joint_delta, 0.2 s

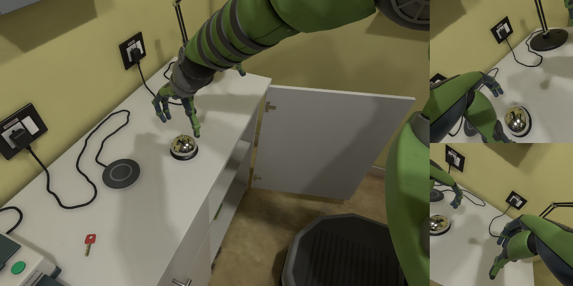R joints -45 35 -40 109 -23 12 32, 660 -130 967, 0 0 -100, 100 0 0, 50, tips 15 8 146, 23 73 144, 6 74 144. L joints -12 42 0 94 -52 19 38, 719 91 902, -5 2 -100, -97 26 5, 100, tips 15 17 143, 23 -98 144, 6 -99 144. Torso joints 439. Camera 412 539 1379, 29 -63 -72, -91 -41 0

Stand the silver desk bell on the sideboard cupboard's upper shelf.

R500500500500500500500499t500500500i500500500m500500500 L493508486505491485513501t500500500i500500500m500500500
